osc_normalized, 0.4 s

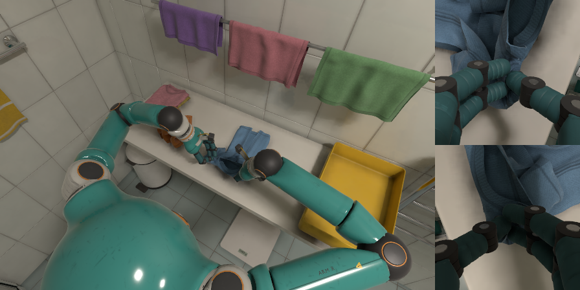R 435 -57 942, 25 41 -88, 96 -24 16, 0, tips 0 -5 144, 12 4 145, -12 7 146. L 423 71 943, 31 -35 -88, -92 -36 -18, 0, tips 0 7 144, 12 -6 145, -12 -7 145. Base. Camera 35 -258 1667, 48 37 -79, 58 -81 -2

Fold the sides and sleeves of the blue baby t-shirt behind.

[-0.127, -0.005, -0.152, -0.005, 0.082, 0.035, 1.00, 0.000, 0.000, 0.000, 0.000, 0.000, 0.000, 0.000, 0.000, 0.000, -0.125, -0.006, -0.156, 0.000, 0.092, -0.039, 1.00, 0.000, 0.000, 0.000, 0.000, 0.000, 0.000, 0.000, 0.000, 0.000, 0.000, 0.000, 0.000]
